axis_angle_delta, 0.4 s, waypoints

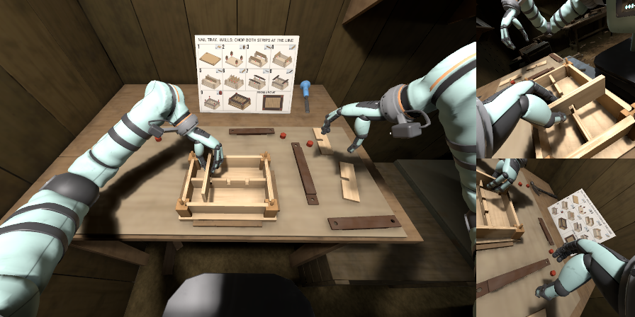R 446 -240 184, 0 0 -100, 87 50 0, 60, tips 13 3 105, 20 75 105, 6 75 105. L 421 81 93, -42 1 -91, -1 100 2, 4, tips 12 -30 105, 20 -46 106, 5 -47 105. Base. Head 1 42. Camera 154 0 462, 63 1 -77, 1 -100 0

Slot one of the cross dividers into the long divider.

right position: 0.0 0.0 0.0; gripper: 6.0; thumb: 0.0 -0.1 0.0; index: 0.0 0.1 0.0; middle: 0.0 0.1 0.0
left position: -0.1 -0.1 -0.5; rotation: 0.04 -1.00 0.04 1.2; gripper: 0.0; thumb: 0.2 -1.9 -0.8; index: -0.2 1.1 -0.5; middle: -0.1 0.7 -0.3
base: 0.0 0.0 0.0
head: 0.1 0.0
